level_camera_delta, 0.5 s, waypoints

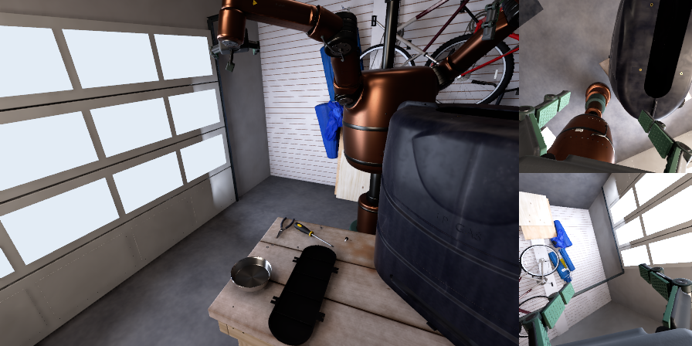R -84 -66 1062, -6 17 98, -100 1 -7, 133. L 697 -15 783, 0 100 0, -98 0 -19, 138. Camera 1656, -4 38 92, 100 10 0

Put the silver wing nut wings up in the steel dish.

R395579503496462499494 L499500500500500500500
